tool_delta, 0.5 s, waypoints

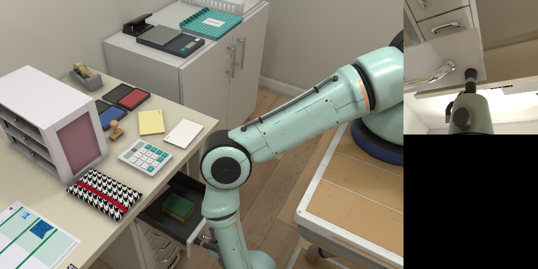R -17 885 502, -83 18 53, -54 0 -84, 0. Camera 1458, 0 68 74, 100 0 0

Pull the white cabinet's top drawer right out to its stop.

R515500415500507500500
